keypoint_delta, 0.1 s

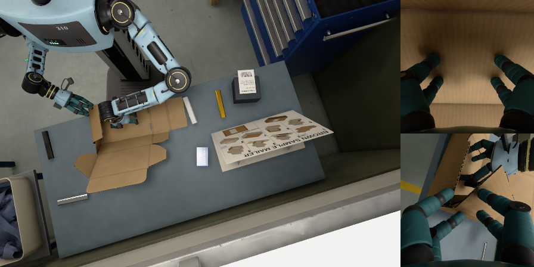R -505 1008 238, 75 56 -36, 37 -80 -47, 32, tips 20 -26 131, 19 22 130, -19 22 131, -19 -11 126. L -357 1093 198, 0 100 0, 98 0 21, 75, tips 19 45 131, 19 -46 131, -19 -46 131, -19 46 131. Base. Camera 1110, 0 99 13, 100 0 0

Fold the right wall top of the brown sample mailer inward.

R504503498501497499498504503t499502500i500500500m500500500r500489504 L501507500496500503505500504t500499500i500500501m500503501r500498501 B500500500
